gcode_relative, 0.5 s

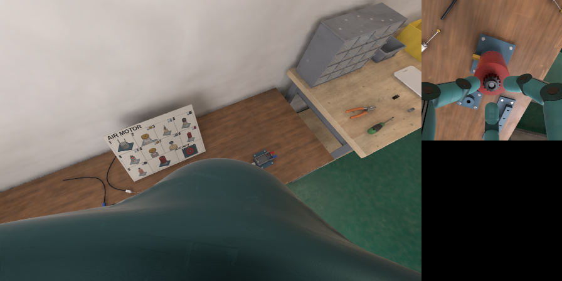R 75 348 146, 0 0 -100, -93 -36 0, 34, tips 0 -26 151, 22 13 151, -22 13 151. Base. Camera 91 9 957, 44 6 -90, 14 -99 0

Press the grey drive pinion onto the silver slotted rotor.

G91 G1 X-0.1 Y0.1 Z-17.9 A0.0 B0.0 C0.0 S10.8
M100 (thumb) 0.0 5.6 -1.7
M100 (index) -5.9 -3.4 -2.1
M100 (middle) 5.7 -3.1 -2.2
